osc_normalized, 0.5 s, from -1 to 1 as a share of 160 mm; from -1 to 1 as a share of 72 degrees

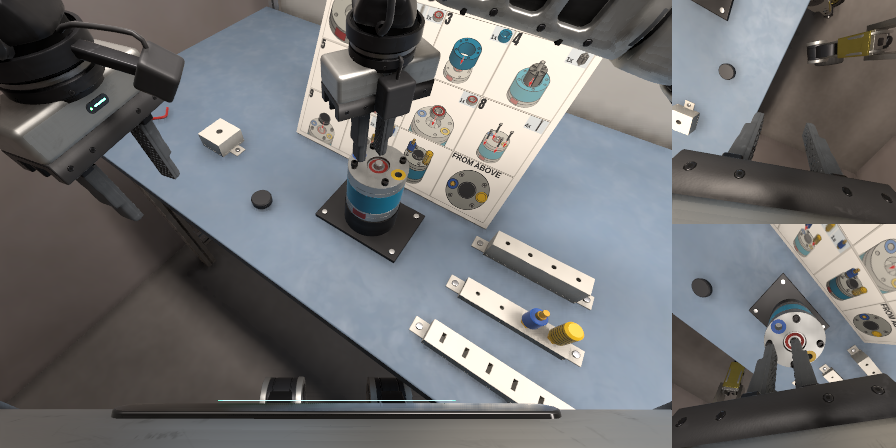R 406 -44 164, 0 0 -100, 40 -92 0, 19. L 313 199 195, 0 0 -100, -93 36 0, 50. Base. Head 0 57. Camera 110 0 440, 54 0 -84, 0 -100 0

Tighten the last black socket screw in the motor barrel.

[-0.014, 0.063, 0.003, 0.002, 0.000, 0.268, 0.63, 0.000, 0.000, 0.000, 0.000, 0.000, 0.000, 0.09, 0.000, 0.000, 0.000, 0.000, 0.000]
